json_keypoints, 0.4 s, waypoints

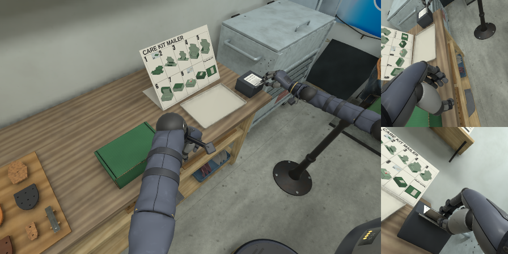R 691 -537 919, 77 1 -64, 64 1 77, 0, tips 15 38 124, 24 52 126, 6 52 126, -10 40 66, -21 39 60. L 594 80 986, -4 14 -99, -28 95 14, 36, tips 15 -21 124, 21 -73 125, 4 -72 125, -12 -73 122, -27 -75 109. Base. Camera 339 344 1578, 44 -45 -78, -67 -74 4
{"right": {"points": [599.4, -538.6, 995.9, 684.9, -537.1, 911.1, 697.8, -536.9, 926.4], "thumb": [14.9, 38.1, 124.5], "index": [24.1, 52.1, 125.9], "middle": [6.2, 52.2, 125.7], "ring": [-9.7, 40.1, 66.5], "little": [-20.6, 39.0, 59.8]}, "left": {"points": [599.8, 63.8, 1104.9, 586.6, 106.8, 990.2, 602.4, 53.5, 982.1], "thumb": [14.7, -21.4, 124.0], "index": [20.8, -72.7, 125.0], "middle": [4.3, -72.4, 125.0], "ring": [-12.1, -73.3, 121.9], "little": [-27.2, -75.4, 109.1]}, "base": [0.0, 0.0, 0.000]}

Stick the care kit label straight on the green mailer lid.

{"right": {"points": [599.4, -538.8, 995.9, 684.8, -537.3, 911.1, 697.7, -537.1, 926.4], "thumb": [16.0, 47.0, 121.9], "index": [22.3, 45.4, 123.6], "middle": [5.8, 47.0, 123.0], "ring": [-9.7, 40.1, 64.0], "little": [-20.6, 39.0, 57.3]}, "left": {"points": [600.0, 63.7, 1104.8, 586.8, 106.8, 990.1, 602.5, 53.4, 982.0], "thumb": [14.8, -21.2, 124.0], "index": [20.8, -72.6, 124.8], "middle": [4.3, -71.9, 124.8], "ring": [-12.2, -73.8, 121.9], "little": [-27.5, -75.8, 109.2]}}
